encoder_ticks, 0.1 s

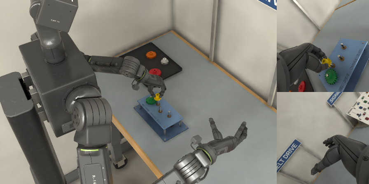R joints -24 34 40 128 82 -35 64, 441 -366 384, 63 78 1, 77 -63 -7, 81, tips 13 -10 103, 18 89 104, 3 89 105, -11 90 102, -24 88 86. L joints 18 34 -47 121 14 -73 38, 440 88 120, 4 -2 -100, -95 32 -4, 12, tips 12 -27 104, 20 -51 105, 5 -51 105, -8 -34 48, -18 -34 43. Torso joints 891. Base. Camera -86 -937 1275, 28 66 -70, 88 -46 -8
1776,2430,2497,3505,2979,1648,2774,81,13,-10,103,18,89,104,3,89,105,-11,90,102,-24,88,86,2251,2437,1514,3425,2202,1220,2484,12,12,-27,104,20,-51,105,5,-51,105,-8,-34,48,-18,-34,43,891,0,0,2048

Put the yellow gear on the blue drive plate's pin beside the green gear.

1775,2430,2498,3505,2979,1648,2774,81,13,-10,103,18,89,104,3,89,105,-11,90,102,-24,88,86,2255,2452,1511,3421,2236,1252,2452,0,13,-36,101,19,-45,103,5,-47,103,-8,-34,48,-18,-34,43,891,0,0,2048
